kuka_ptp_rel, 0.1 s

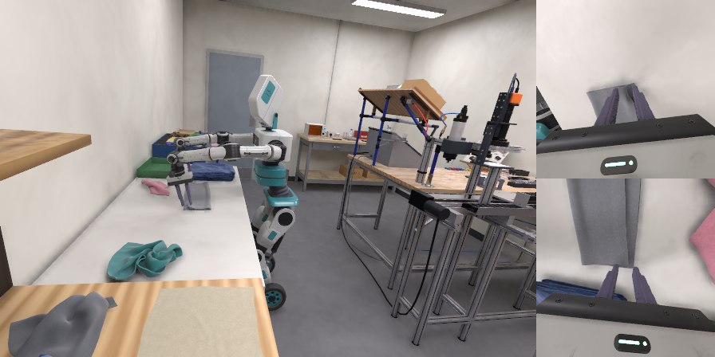R joints 88 -1 -102 22 -74 96 -63, 580 -115 864, -24 0 -97, 97 -7 -24, 32. L joints 95 32 -112 53 110 -90 -76, 546 315 862, -24 0 -97, 97 -7 -24, 32. Torso joints 334. Base. Camera 397 1733 1455, -19 -94 -29, -98 17 9

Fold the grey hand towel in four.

R: PTP_REL {A1 1.68, A2 2.44, A3 0.20, A4 4.98, A5 0.08, A6 -0.54, A7 4.29}
L: PTP_REL {A1 2.14, A2 0.89, A3 -0.99, A4 1.90, A5 0.66, A6 0.30, A7 0.65}
